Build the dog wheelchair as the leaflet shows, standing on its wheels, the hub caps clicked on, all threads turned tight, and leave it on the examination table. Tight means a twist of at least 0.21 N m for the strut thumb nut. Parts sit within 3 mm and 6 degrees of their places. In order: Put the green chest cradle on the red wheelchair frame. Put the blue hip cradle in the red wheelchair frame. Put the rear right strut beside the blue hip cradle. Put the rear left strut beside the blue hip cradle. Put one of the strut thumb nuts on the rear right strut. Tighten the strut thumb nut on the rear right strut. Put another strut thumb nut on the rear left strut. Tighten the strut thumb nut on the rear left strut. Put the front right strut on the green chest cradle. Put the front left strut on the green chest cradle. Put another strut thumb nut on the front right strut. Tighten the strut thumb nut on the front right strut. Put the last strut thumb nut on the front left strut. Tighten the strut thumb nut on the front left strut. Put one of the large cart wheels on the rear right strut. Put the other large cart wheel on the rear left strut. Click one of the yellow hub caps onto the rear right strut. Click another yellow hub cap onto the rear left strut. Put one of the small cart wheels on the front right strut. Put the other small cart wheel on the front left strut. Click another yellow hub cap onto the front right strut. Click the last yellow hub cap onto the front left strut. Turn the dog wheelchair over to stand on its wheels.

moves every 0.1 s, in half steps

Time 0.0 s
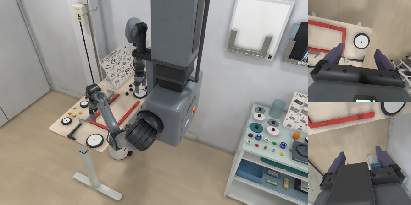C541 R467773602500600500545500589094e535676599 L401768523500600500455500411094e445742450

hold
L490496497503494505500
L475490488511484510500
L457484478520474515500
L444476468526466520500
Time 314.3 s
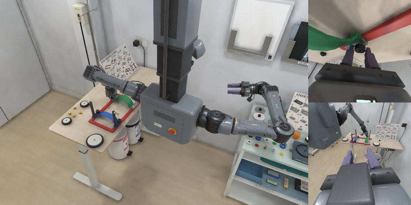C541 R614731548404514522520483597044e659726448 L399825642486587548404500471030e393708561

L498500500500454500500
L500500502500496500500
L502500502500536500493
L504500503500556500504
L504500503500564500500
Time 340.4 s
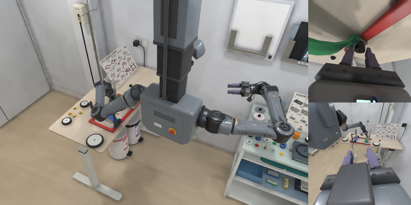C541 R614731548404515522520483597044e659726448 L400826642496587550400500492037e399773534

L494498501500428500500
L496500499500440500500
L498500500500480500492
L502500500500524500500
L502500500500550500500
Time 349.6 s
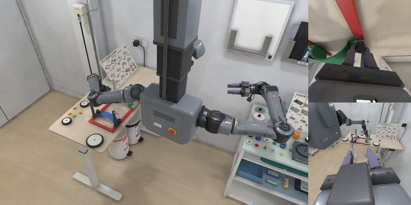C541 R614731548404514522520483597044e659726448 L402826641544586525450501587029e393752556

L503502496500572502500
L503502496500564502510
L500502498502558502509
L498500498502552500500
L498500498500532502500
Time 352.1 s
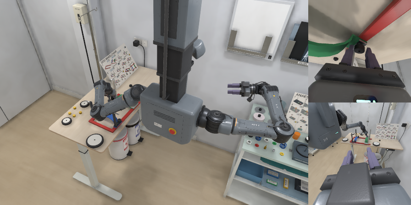C541 R614731548404515522520483597044e659726448 L400826642499587550400500499038e398770534

L496500501502420500500
L494500499500430500500
L494500499500442500500e505506533
L498500502500482500500
L500500502500528500500
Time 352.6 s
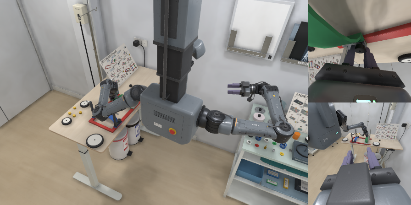C541 R614731548404515522520483597044e659726448 L399826642479587546409500458029e401775538

L502500502500552500493
L502500502500562500504
L502500500500572500500
L504500501500580500500
L504500501500586500500
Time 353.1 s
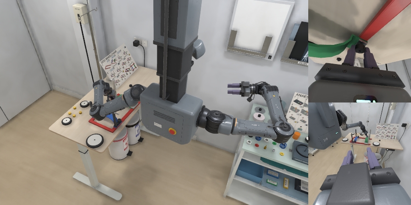C541 R614731548404514522520483597044e659726448 L400826642512586549403500523029e397769534

L504500499500592502500
L504502499500594502500
L505502497500594502500
L505502497500590502500
L505502495500584502500
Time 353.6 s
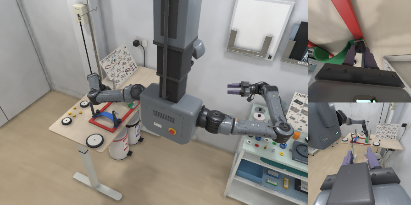C541 R614731548404514522520483597044e659726448 L402826641545586523455500589029e393752555

L505502495500576502500
L503502496500568502510
L502502498500558502508
L496496499500550502500
L495498495500532500500
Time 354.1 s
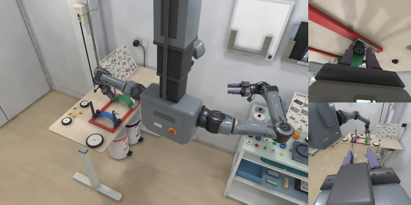C541 R614731548404514522520483597044e659726448 L402826641550587495510500599039e402730582

hold
L499502496
L498500500500500502500
L500500502
hold
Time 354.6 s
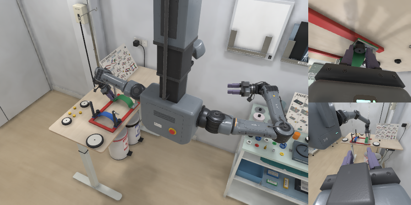C541 R614731548404514522520483597044e659726448 L402826640549587494512500599037e404728584

hold
hold
hold
L499500504500476500500
L501500504500454500500
L502502498500448498500
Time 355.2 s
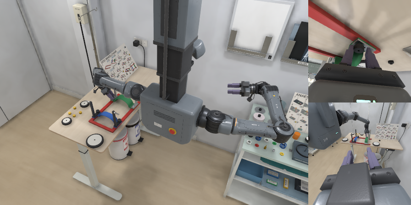C541 R614731548404514522520483597044e659726448 L402826641549587503494499600037e399736577

L502502498498448498500
L498502500498446500500e476558412
L497500506500430502500e477550394
L493498505500410502500
L493498505502398500500e508580386
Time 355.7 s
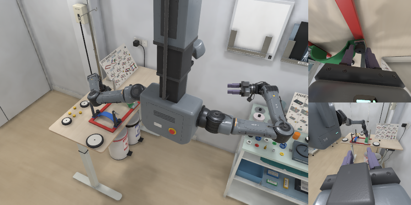C541 R614731548404514522520483597044e659726448 L401826641538587532436500576037e393756549

L495500505502394498500
L495498505502396498500
L495498503500400500487
L496500501500408500500
L496500501500418500500
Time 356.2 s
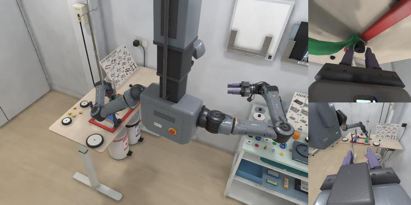C541 R614731548404514522520483597044e659726448 L400826642495587550400500490037e399772534

L496502499500430500500
L496500499500444500500
L498500502500484500500
L500500502500528500500e490486486
L500500502500552500493
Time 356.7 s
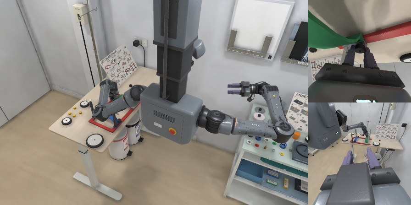C541 R614731548404515522520483597044e659726448 L400826642482587546407500463029e401774536

L502500502500562500504
L502500502500570500500
L504500501500580500500
L504500501500588502500
L504500499500592502500
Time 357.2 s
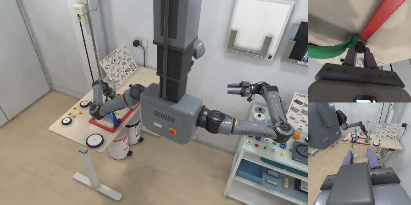C541 R614731548404514522520483597044e659726448 L401826642516587547405500532029e396767536

L504502499500594500500
L505502497500594502500
L505502497500588502500
L505502495500584502500
L505502495500576500500
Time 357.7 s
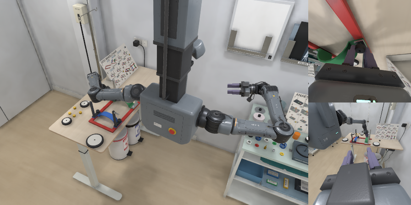C541 R614731548404514522520483597044e659726448 L402826641547586519462500592029e394747561

L503502496500568500510
L500502498502558502508
L498500498501550504500
L498500498500532502500
L498500498500512502500
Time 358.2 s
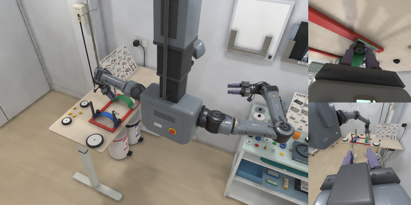C541 R614731548404514522520483597044e659726448 L402826640550586495511500599037e403728584

hold
L500500500500500500500
hold
hold
hold
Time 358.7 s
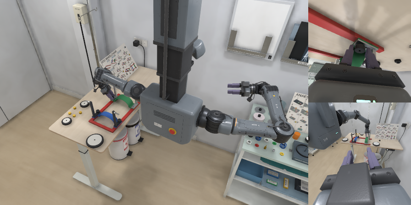C541 R614731548404514522520483597044e659726448 L402826640550587494512500599037e404728584

hold
hold
L499500504500476500500
L501502506500452500500
L502504498500446500500
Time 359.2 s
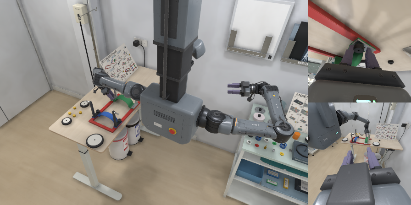C541 R614731548404514522520483597044e659726448 L402826641550587504494499600037e399736577

L503502496498448500500e472588411
L498502500498444500500e476558410
L495498507500428500500e480558394
L493498507500410500500e494574382
L494498503500398500500
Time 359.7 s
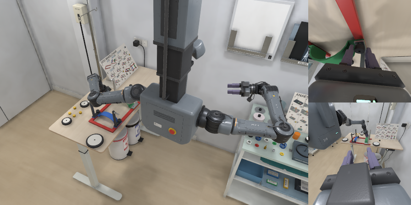C541 R614731548404514522520483597044e659726448 L401826641537587532434500575037e393757549

L495498505502394500500
L495500505502396500500
L495500503500400500488
L496500501500410500500
L496500501500420500500
